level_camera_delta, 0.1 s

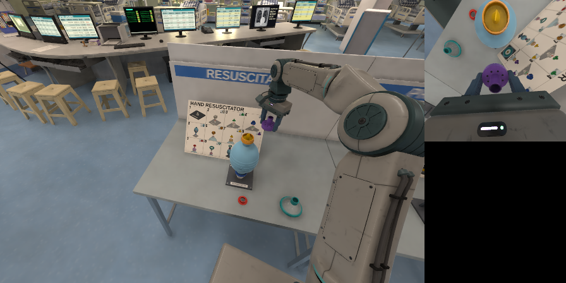R 237 437 554, 0 100 0, -60 0 80, 55. Base. Camera 735, 0 70 72, 100 0 0

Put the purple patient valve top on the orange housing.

R459475488500477500489 B500500500
